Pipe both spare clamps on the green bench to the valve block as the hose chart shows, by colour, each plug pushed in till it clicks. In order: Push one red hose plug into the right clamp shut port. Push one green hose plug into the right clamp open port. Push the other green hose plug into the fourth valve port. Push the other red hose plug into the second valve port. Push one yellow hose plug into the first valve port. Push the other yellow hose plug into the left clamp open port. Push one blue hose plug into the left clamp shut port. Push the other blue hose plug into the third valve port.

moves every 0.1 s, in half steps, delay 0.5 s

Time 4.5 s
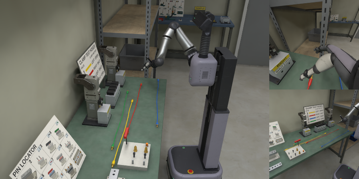C529 R511722745426565517522500597081t513489603i520589604m505590605r491534556e572638751

hold
hold
hold
hold
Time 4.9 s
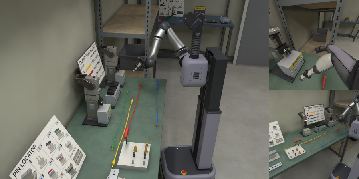C529 R503722743425565516521500598081t513489603i520589604m505590605r491534556e562638749

hold
hold
E494497
E477489
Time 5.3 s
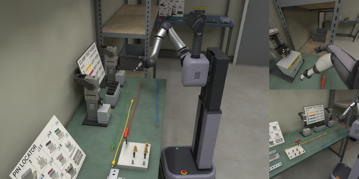C529 R503722744425565516521500598081t513489603i520589604m505590605r491534556e562638749

E457480
E450477
E462483
hold
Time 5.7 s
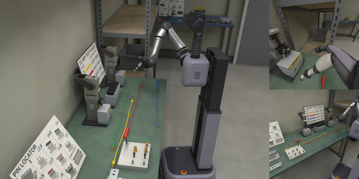C529 R504722744425565516521500598081t513489603i520589604m505590605r491534556e562638749

hold
hold
hold
hold
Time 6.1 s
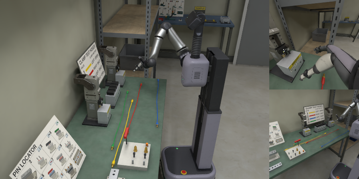C529 R504722744425565516521500598081t513489603i520589604m505590605r491534556e562638749

hold
R509508492499512492500t500504501i500494501m500496500
R518520487495528485500t500512501i500485501m500488500
R525528481492544477500t500511501m500488500
R527534479489558469500t500513500i500489500m500488500
R527534481484564466500t500511500i500489500m500488500
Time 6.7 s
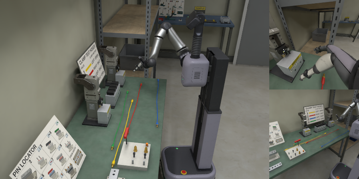C529 R504722744425565516521500598081t513489603i520589604m505590605r491534556e562638749

R523534482480568465500t500512500i500488500m500488500
R520532484476570466500t500513500i500489500m500488500
R518532487472572468500t500512500i500492500m500488500
R514530489469572473500t500510500i500495500m500495500
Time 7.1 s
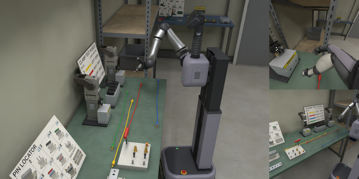C529 R507726742437572527540501592062t513501605i520574605m505577605r491534556e557641746

R513530492467570475500t500503500i500496500m500495500
R513530492466570477500t500503500m500497500
R511532494462570482500t500507498i500495499m500494499r500500499
R511534496461570486500t500502500i500499500m500498500
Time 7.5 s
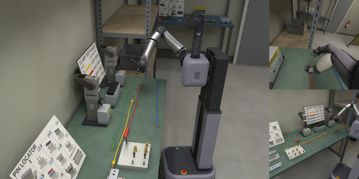C529 R512732740468587537575500566031t513517605i520560606m505561605r491534556e550647745

R512534498460570491500
R512538498460570493500
R510542498463568496500
R510550498469554499500r500500501
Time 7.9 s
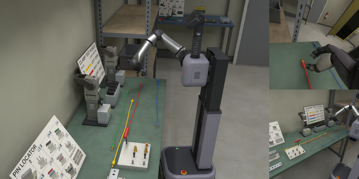C529 R514738739491596527594499533020t513523604i520556605m505556605r491534555e547654749

R508552499480538499500
R506540499488520502500
hold
hold
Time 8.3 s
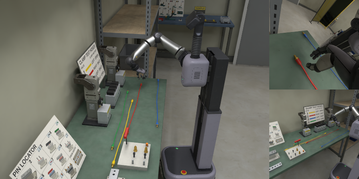C529 R516743738501600510600499501022t513522605i520557605m505557605r491534555e548662758

hold
R502498498500500500500
R502498498
R500500500
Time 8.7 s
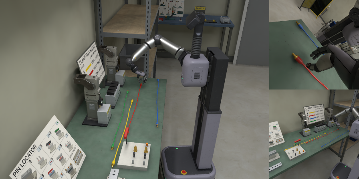C529 R517750738502600500599498484022t513522605i520557605m505557605r491534556e549667762

R498510513
R494520525500498500500
R495534529
R496542523
R498542513
R499534504
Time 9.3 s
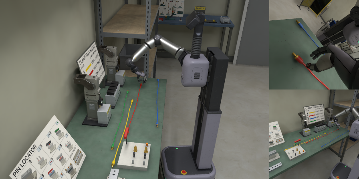C529 R517751738502600500599498484022t513522605i520557605m505557605r491534556e549667762

R500522500
hold
hold
Rt500499500
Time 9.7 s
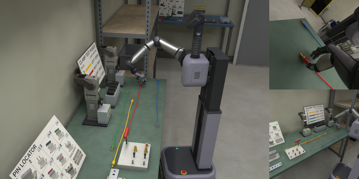C529 R516757743502600500599498485022t513522605i520557605m505557605r491534556e548671762

hold
hold
Rt500504500i500495500m500495500
hold
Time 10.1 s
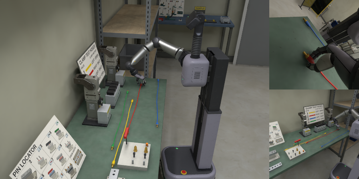C529 R516759743501600500599499485022t513522605i520557605m505557605r491534556e547672762

Ri500494500m500495500
Rt500505500i500494500m500495500
Rt500505500i500494500m500495500
Rt500506500i500494500m500495500
Rt500501499i500499499m500494499
Rt500507499i500496499m500498499
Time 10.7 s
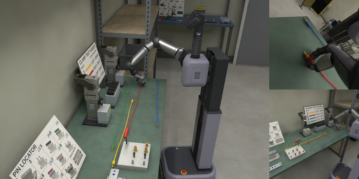C529 R515759743501600500599499485016t513523605i520552606m505552605r491534556e547672762

Rt501515495i499493497m500495497r500500498
Rt502523492i498489496m499493495
Rt502526490i497489495m499491495r500500497
Rt502524491
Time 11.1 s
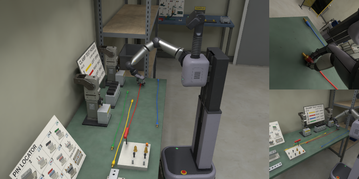C529 R515759743501600500599499485012t513523605i520548606m505547606r491534556e547672762

Ri497489496r500500498
Rr500500498
Rr500500498
hold
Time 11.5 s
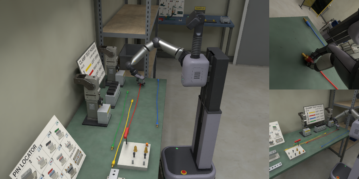C529 R515759743501600500599499485009t513525605i520547606m505547605r491534554e547672762

Ri498488495r500500498
R504492497
R504472497
R502454498500494500500r500501498
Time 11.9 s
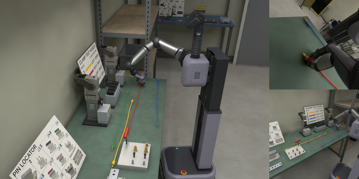C529 R515759743501600500599499485009t512525605i519547606m505547605r491534551e547672762

R500444498500482500500
R500450498500468500500
R500460498500458500500
R498470498500452500500t503523492r500501499
R496476499500450500500
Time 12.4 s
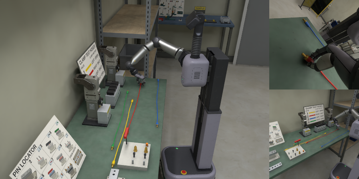C529 R515756743502600500599498485009t512525605i519548606m505547605r491534549e548671762

R496480499502450500500
R498484498502450500500
R496486499500450500500
R496488499500448500500
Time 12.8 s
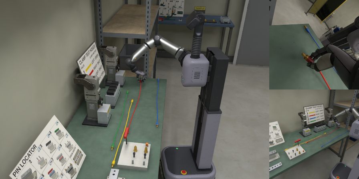C529 R515750743501600500600499505009t512525605i519548606m505547605r491535548e549667761

R496490499500448500500
R496490499500450502500
R493490497500450502500
R494492499500450502500
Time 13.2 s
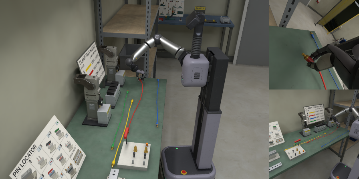C529 R514747743502600501595498532009t512525605i519548606m505547605r491536547e548664759

R494494499500448500500
R492494499500450500500
R492496499500450500500
R490496500500450500500
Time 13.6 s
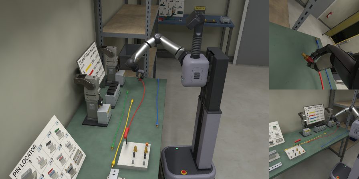C529 R513746743501600501582499557009t512525605i519548606m505547605r491536547e548662758

R490498500500448500500
R490500500500448500500
R490504500500450500500
R488506500500450502500
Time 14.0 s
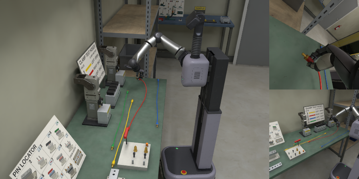C529 R512745743501600501564499577009t512525605i519548606m505547605r491536547e549660757

R488510500500454502500
R487512498498462500500
R490510500498472500500
R494506499500484500500
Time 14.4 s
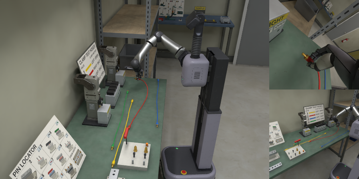C529 R510745743501600501540499592009t512525605i519548606m505547605r491536547e550658757

hold
hold
hold
R484504499500502502500
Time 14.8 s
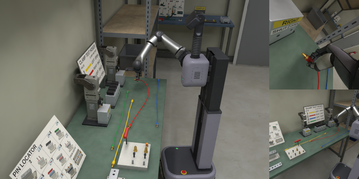C529 R508747744500600500517500599009t512526605i519548606m505547605r491536547e550658758

R466508502500506502500
R442510504501512504500
R430510506501514504500
R430508506501512504500
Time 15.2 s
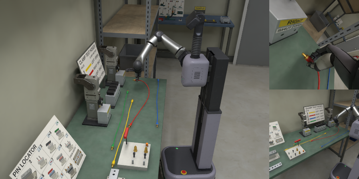C529 R507748744500600500515500599009t512526605i519548606m505547605r491536547e550658758

R440504504
R454502504
R466500504
R474498502
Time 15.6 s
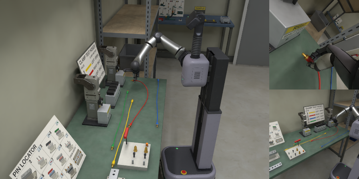C529 R500749744499600500520500598009t512526605i519548606m505547605r491536547e546661755

R480498501
R486498500
R488496500
R490496500
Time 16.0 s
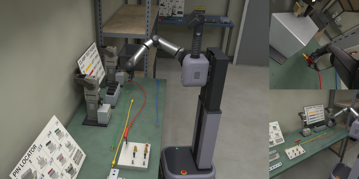C529 R491750745498600501523500597009t512526605i519548606m505547605r491536547e543665751

R490496500
R492498499t504523491i498487494m500492496
R490498500
hold
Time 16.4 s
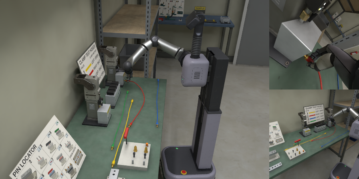C529 R488750746498600500523500597009t512526605i519548606m505547605r491536547e542666750

hold
hold
hold
hold
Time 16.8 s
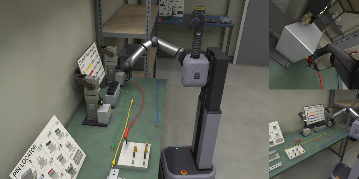C529 R487750746498600501523500597009t512526605i520548606m505547605r491536547e541666749

R495496497500496502500t504526489i497485494m499489495
R493496495500494502500t506537480i496479490m499484491
R491496495500492502500t506538479i495478489m499483491
R491498493500490500500t505539478m499481489
